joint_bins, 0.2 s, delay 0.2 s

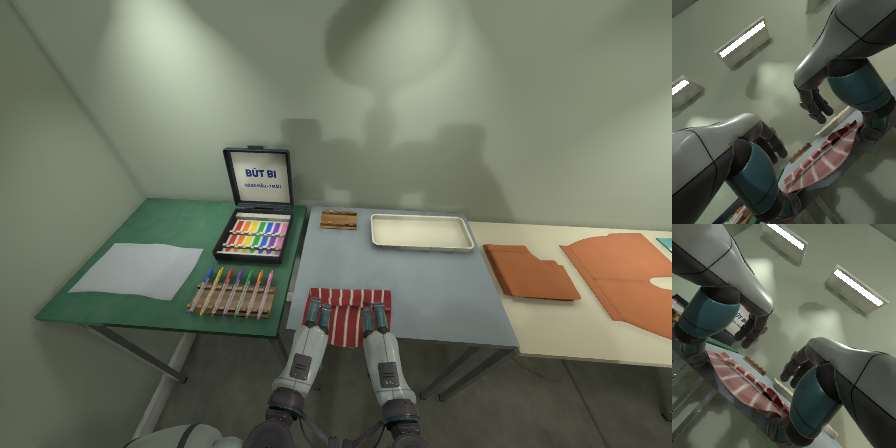R joints 24 46 -68 134 -69 -68 80, 448 -66 38, 76 0 -65, 64 17 75, 62, tips 21 16 153, 30 99 154, 5 99 155. L joints 23 45 -66 134 -69 -68 79, 449 69 37, 76 1 -65, -64 18 -75, 61, tips 21 -17 153, 30 -99 154, 6 -99 154. Torso joints 478. Base. Camera 198 6 642, 70 5 -71, 7 -100 0

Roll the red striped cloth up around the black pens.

126 129 127 127 125 128 130 123 128 132 128 127 125 128 128 125 128 126 129 127 127 125 128 131 122 128 124 128 128 130 128 128 130 128 128 128 128 128
